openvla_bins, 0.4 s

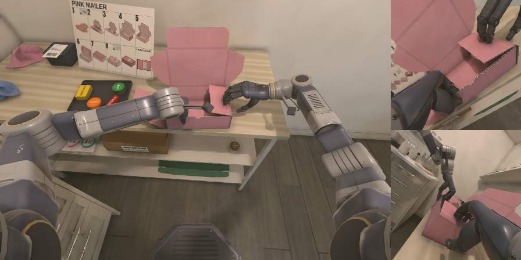R 146 -93 695, -59 42 69, -80 -39 -45, 57, tips 15 10 125, 21 83 125, 4 82 124, -13 83 121, -28 86 109. L -44 -42 682, 0 57 83, -7 82 -56, 0, tips 16 -37 124, 21 -49 125, 4 -48 125, -12 -47 121, -27 -49 109. Base. Head 0 55. Camera 595, 0 -57 -82

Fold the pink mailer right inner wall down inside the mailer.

111 133 134 123 174 97 153 128 128 128 128 128 128 128 128 128 128 128 128 128 128 128 128 128 128 128 128 128 0 128 128 128 128 128 128 128 128 128 128 128 128 128 128 128 128 128 128 128 128
